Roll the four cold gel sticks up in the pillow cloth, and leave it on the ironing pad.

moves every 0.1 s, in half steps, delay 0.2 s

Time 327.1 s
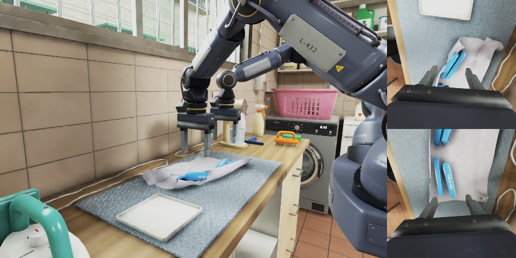C509 R528545477500600501414499551070e600455484 L500546430500600500415500553070e527451366

hold
R506500500 L499510499494512505493
R508502500 L494518497490524510486
R510502499 L494522497486528511500
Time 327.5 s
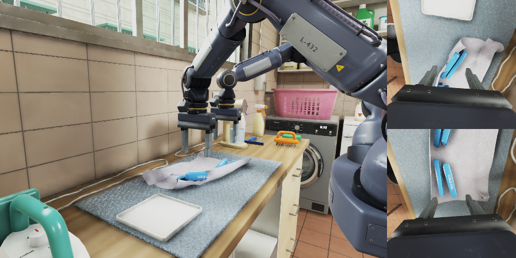C509 R528545477500600501414500552070e600455484 L500546430499600500415500553070e527450365

R511502498 L493522496486528511479
R513504499 L493522496485530514500
R513504499 L492522494487530512496
R513504499 L493522496490524510500
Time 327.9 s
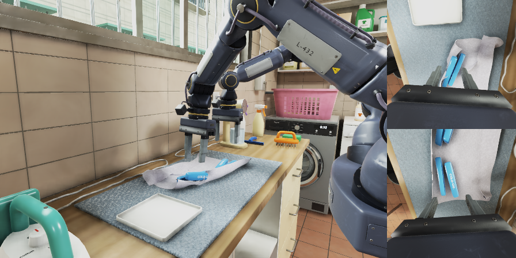C509 R530546477500600501414500552070e601454484 L498550429490599491428499569049e528452371

R511504498 L494522497493516507500
R511502498 L496524496496508504500
R510502499 L496526493
R509502497 L496526493
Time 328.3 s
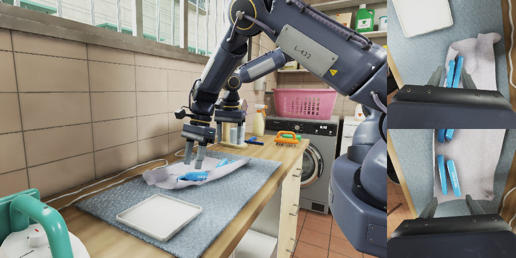C509 R532547477500600501414500552070e602454484 L496556429482597486440500580045e528454375

R507502496 L497526494501500501500
L499516496
hold
hold
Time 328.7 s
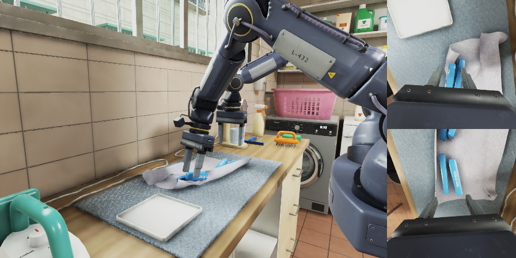C509 R534548476500600501414500552070e603453485 L495561428481597486440500580045e527457376

hold
hold
R501498499 L500496500
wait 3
L501500499500500500465
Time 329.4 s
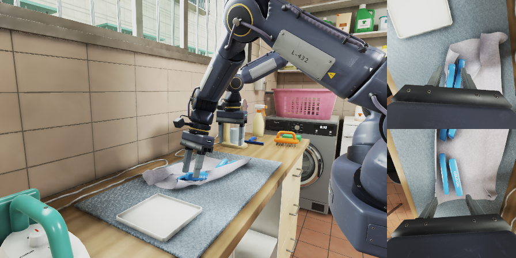C509 R534548476500600501414500552070e603453485 L495561428481597486440500580045e527457376

hold
hold
hold
hold
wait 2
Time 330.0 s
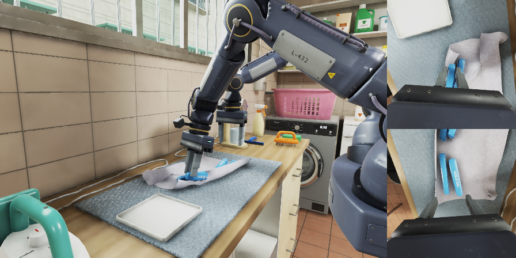C509 R534548476500600501414500552070e603453485 L495561428481597486440500580018e527457377

hold
L492494491500500500493
L484490483
L479488481
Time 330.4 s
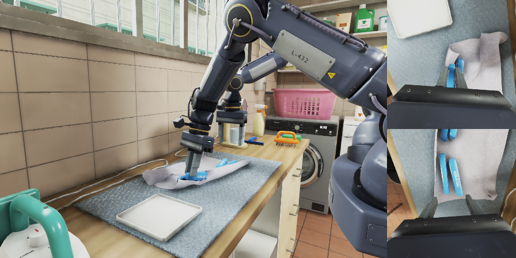C509 R534548476500600501414500552070e603453485 L495561428481597486440500580017e527457377

L481488482
L479486481
L478486480
L479484481
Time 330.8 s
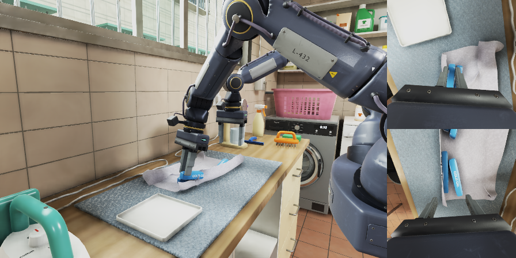C509 R534548476500600501414500552070e603453485 L490559424481597486440500580017e526457374

L478482480
L478482480
L481484482
L489488488
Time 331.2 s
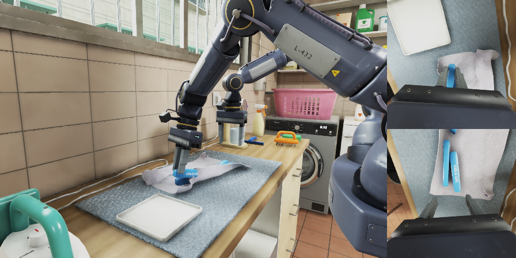C509 R534548476500600501414500552070e603453485 L485556420481597486440500580017e525456370

hold
hold
hold
hold
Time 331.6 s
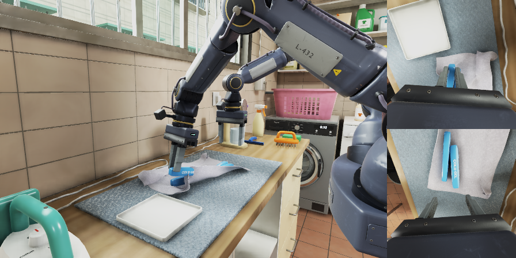C509 R534548476500600501414500552070e603453485 L483554419481597486440500580017e525455368

hold
R495506477491510508495
R490512457483518516490
R487514449480520519500
R486514447480522519485
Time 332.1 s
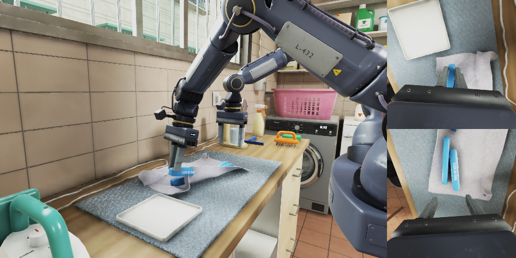C509 R533549473496600496417499556070e604453485 L483554419481597486440500580017e525455368

R486516447480522519500
R486514447478522521495
R486514450481520521500
R486514450481520521495
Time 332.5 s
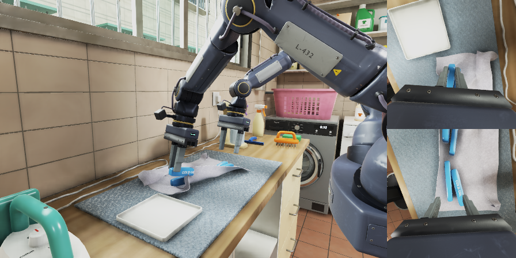C509 R529552462480597484427497569050e606454487 L483554419481597486440500580017e525455368

R486514447480522519500
R486512450480522519495
R487512452481520521500
R487512454481518518500
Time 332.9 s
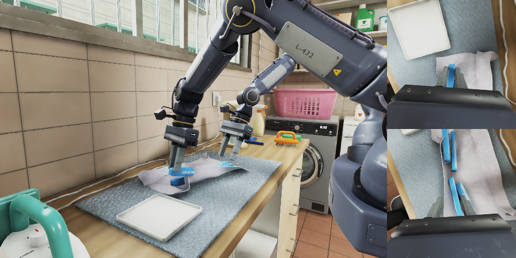C509 R526556452463590475440497580040e606454487 L483554419481597486440500580017e525455368

R494506470488512511500
hold
hold
hold
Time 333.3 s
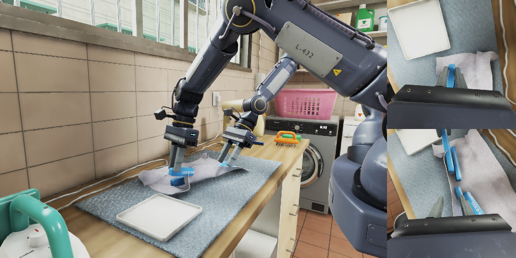C509 R523558445451582471449500586040e602454485 L483554419481597486440500580017e525455368

R496494496497498503500 L507496493500486500500
R492490491497498506500 L516492488500474500500
R492490488497498506500 L520490486500468500500
R490490487497498506500 L522492485500468500500
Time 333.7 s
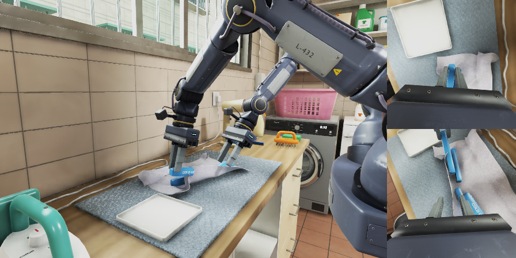C509 R523557444450581470449500586040e603454486 L484554418482597485435500576017e525455368

R489490488497498506500 L520492486499468499500
R490488490497498506500 L520492486499468499500
R492488488496498507500 L519490485500466500500
R492488488496498507500 L520490486500466500500
